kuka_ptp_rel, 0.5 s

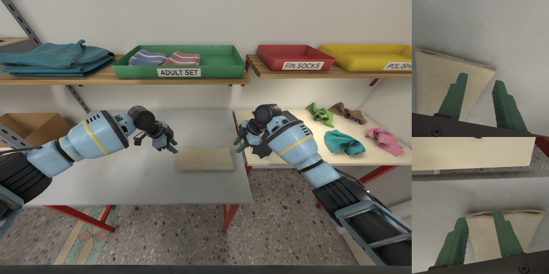R joints 78 19 -37 74 58 -94 -69, 611 -146 811, 5 36 -93, -98 -16 -11, 33. L joints 95 35 -75 84 80 -68 -37, 601 143 821, 15 -36 -92, 98 16 10, 34. Torso joints 394. Base. Head 0 46. Camera 199 0 1299, 70 0 -72, 0 -100 0

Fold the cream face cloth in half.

R: PTP_REL {A1 2.35, A2 -0.45, A3 -3.49, A4 -2.22, A5 1.11, A6 -0.41, A7 -14.99}
R: GRIP(34.4)
L: PTP_REL {A1 0.18, A2 -2.14, A3 -2.45, A4 10.21, A5 -13.64, A6 1.32, A7 30.46}
